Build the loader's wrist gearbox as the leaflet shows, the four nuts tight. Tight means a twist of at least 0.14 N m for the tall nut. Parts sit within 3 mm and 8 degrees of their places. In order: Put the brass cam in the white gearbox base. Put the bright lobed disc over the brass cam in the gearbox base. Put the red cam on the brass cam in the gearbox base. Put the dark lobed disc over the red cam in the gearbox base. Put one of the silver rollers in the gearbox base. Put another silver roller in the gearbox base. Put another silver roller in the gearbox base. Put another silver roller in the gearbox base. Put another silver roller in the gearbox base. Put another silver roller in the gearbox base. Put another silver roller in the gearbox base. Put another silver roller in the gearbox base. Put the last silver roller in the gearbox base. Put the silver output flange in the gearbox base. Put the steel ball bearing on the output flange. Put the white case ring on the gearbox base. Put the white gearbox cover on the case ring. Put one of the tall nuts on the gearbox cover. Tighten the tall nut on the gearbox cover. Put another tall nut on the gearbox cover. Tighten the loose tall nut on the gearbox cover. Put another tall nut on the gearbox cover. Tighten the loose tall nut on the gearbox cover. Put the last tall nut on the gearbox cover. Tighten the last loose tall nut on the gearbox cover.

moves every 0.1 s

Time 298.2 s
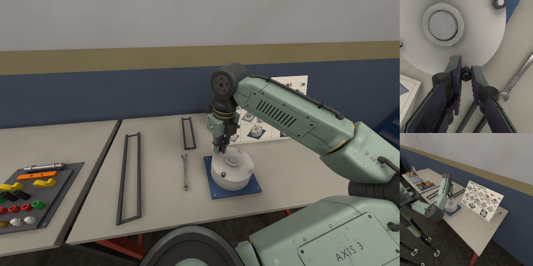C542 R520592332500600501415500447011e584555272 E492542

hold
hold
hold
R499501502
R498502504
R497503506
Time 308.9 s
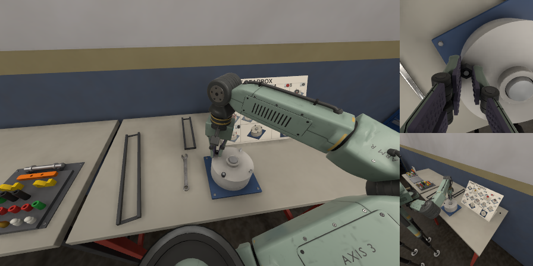C542 R519598333500600500591500458012e582546269 E492542

R498498502500563500500e500500503
R499498503501562500500e499499502
R500498503501562500500e499498501
R500498504501563500500e499500502
R501498504500562500500e497491498
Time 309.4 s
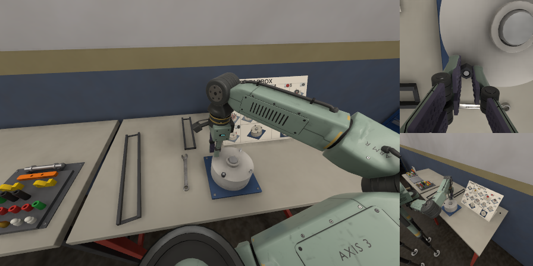C542 R518598335500600500503500400012e582546271 E492542

R501498504501558500500e495487496
R501498503501538500500e497490497
R501498502501516499500
hold
hold
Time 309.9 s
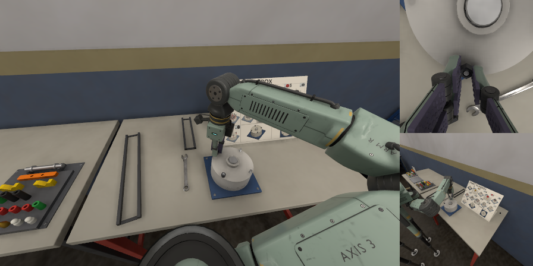C542 R518599335500600500459500409012e580543270 E492542

R501498500500481500514
R500498499500461500509
R500498498500447499500
R500500497500440499500e506526510
R500500497500437500500e504519506
